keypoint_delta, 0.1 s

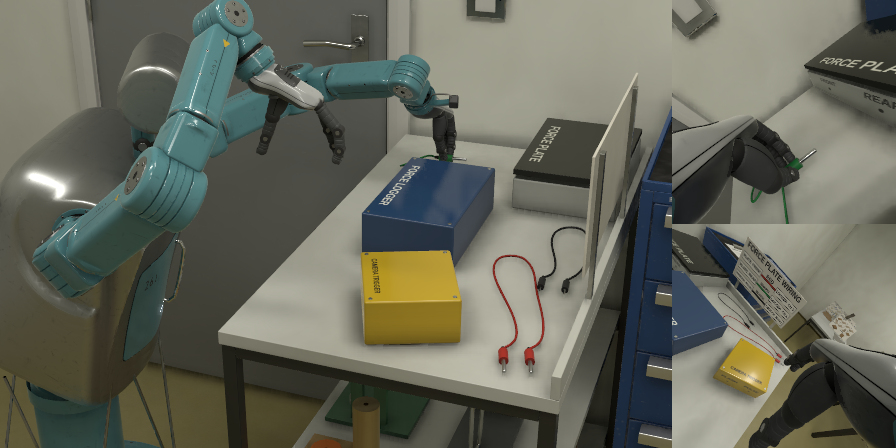R -65 631 1573, 0 100 0, 98 0 -22, 96, tips 15 -12 123, 21 106 124, 4 106 125. L 209 867 2131, 14 99 -5, -37 0 -93, 7, tips 16 -36 124, 22 -58 125, 5 -59 125. Base. Camera 929, -1 43 90, 100 2 0

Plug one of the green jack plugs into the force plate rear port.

R500500500 L501499500503501506497501492t503474489i498517492m500509496
